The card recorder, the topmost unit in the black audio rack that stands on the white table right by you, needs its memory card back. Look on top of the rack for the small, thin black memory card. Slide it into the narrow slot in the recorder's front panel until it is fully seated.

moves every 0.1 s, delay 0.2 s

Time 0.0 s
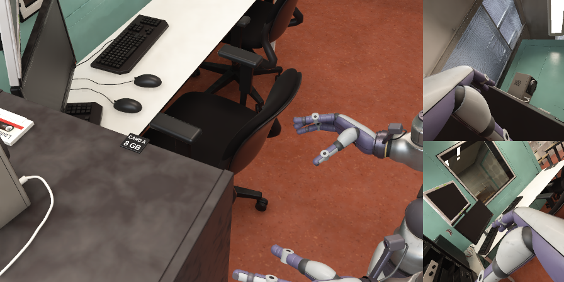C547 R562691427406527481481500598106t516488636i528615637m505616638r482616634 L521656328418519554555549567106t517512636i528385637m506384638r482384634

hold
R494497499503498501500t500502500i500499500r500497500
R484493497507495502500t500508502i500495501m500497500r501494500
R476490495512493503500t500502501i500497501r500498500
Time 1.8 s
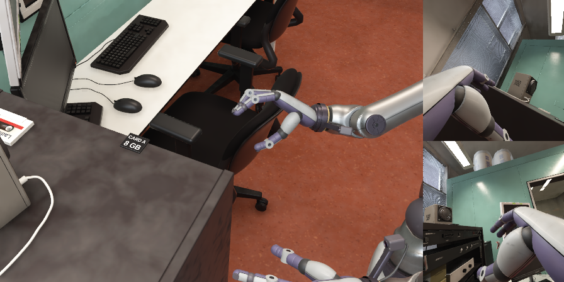C547 R524671418415533458448429548073t517507637i527597638m506596638r484596634 L521656328418519554555549567106t517512636i528385637m506384638r482384634

R477483494516492504500t500504500i500496500m500495500r500496500
R476483494516493503500t500504500i500496500m500495500r500495500
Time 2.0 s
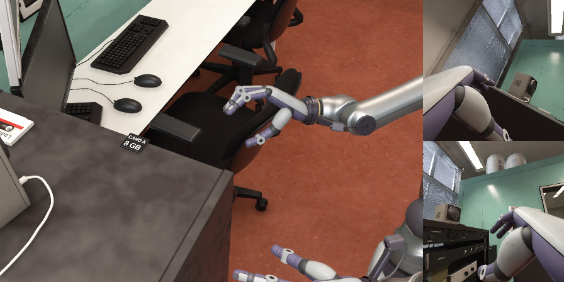C547 R519667417417536457447423536068t517510637i526595638m506593638r484593634 L521656328418519554555549567106t517512636i528385637m505384638r482384634

R476483494516493504500t500504500i500495500m500495500r500495500
R474481494516494505500t500504500i500496500m500495500r500495500
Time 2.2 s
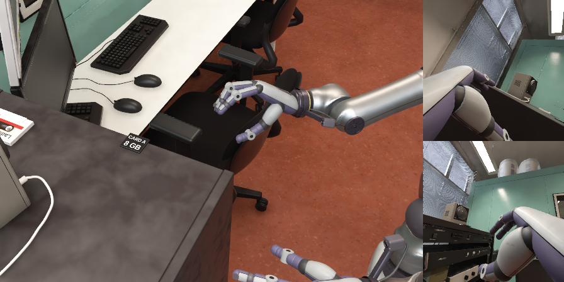C547 R512663415420541457447417520062t517513637i526592638m505590638r485590634 L521656328418519554555549568106t517512636i528385637m505384638r482384634

R473480493515494505500t500504500i500495500m500495500r500496500
R470479491515495506500t500504500i500495500m500495500r500495500
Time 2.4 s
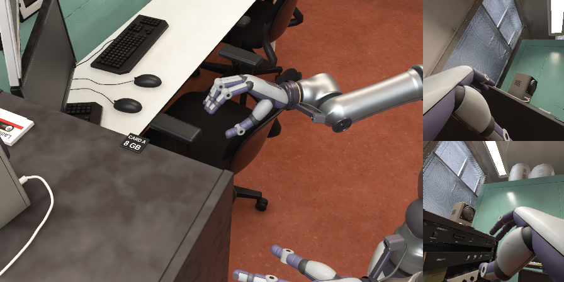C547 R507659414421544458449414506057t517515637i526589638m505587638r485587634 L521656328418519554555549567106t517512636i528385637m506384638r482384634

R468477490515495507500t500504500i500495500m500495500r500495500
R467476487516495508500t500504500i499495500m500495500r500495500
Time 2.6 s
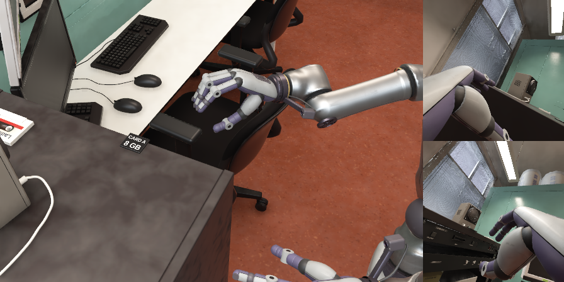C547 R502655413421546459451413497053t517516637i526587638m506584638r485585634 L521656328418519554555549568106t517512636i528385637m506384638r482384634

R466477485515495510500t500504500i499494500m500496500r500496500
R465479482515494511500t500504500i499494500m500495500r500495500
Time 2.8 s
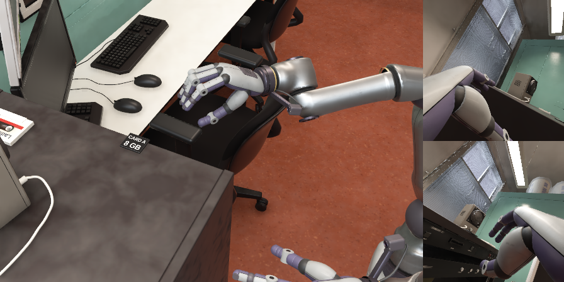C547 R495650410421547462455412485047t517519637i525584638m505581638r485582634 L521656328418519554555549568106t517512636i528385637m506384638r482384634

R465482481515494511500t500505500i499494500m500496500r500495500
R469487481513495510500i499494500m500495500r500495500
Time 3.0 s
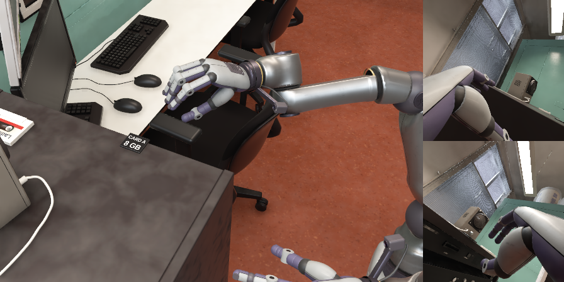C547 R487646407419546464462412472042t517521637i525580638m506579638r486579634 L521656328418519554555549568106t517512636i528385637m506384638r482384634

R475493483511496508500t500504500i500495500m500496500r500496500
R485497489507497506500t500505500
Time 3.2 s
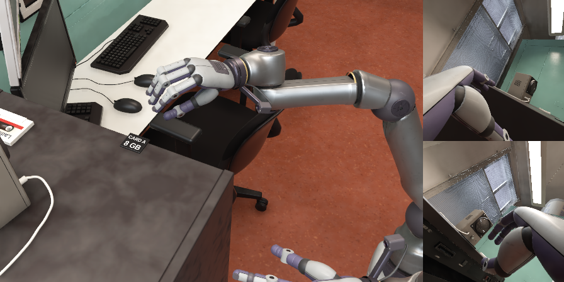C547 R479642403417544466470413461036t517524637i525576638m506576638r486576634 L521656328418519554555549568106t517512636i528385637m506384638r482384634

R494499496t500505500
Rt500503499i500497499m500499499
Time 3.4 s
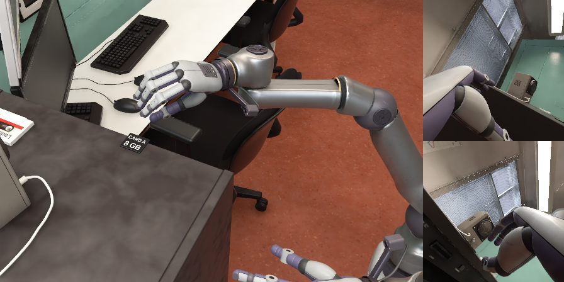C547 R474641399416543467475415453030t517526637i524573638m506573638r486573634 L521656328418519554555549568106t517512636i528385637m506384638r482384634

Rt500507498i500495498m500498499
R500499500500500500500t500501500i500500499m500501500
